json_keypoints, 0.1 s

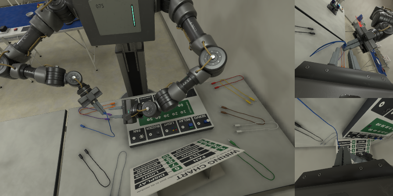R 466 -119 169, 55 53 -64, -69 73 0, 2. L 487 -65 190, -18 -93 -31, -85 -2 53, 27. Base. Camera 862 130 831, -57 -2 -82, 5 100 -6
{"right": {"points": [400.0, -182.9, 246.1, 474.0, -127.4, 168.9, 458.9, -111.5, 168.9]}, "left": {"points": [508.2, 47.0, 227.0, 467.2, -65.5, 202.4, 506.9, -64.8, 177.6]}, "base": [0.0, 0.0, 0.000]}

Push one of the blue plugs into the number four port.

{"right": {"points": [400.0, -183.3, 246.1, 473.4, -127.1, 168.9, 459.6, -112.6, 168.9]}, "left": {"points": [507.3, 25.9, 226.0, 466.3, -86.6, 201.3, 506.0, -85.9, 176.5]}, "base": [-0.1, 0.0, 0.000]}
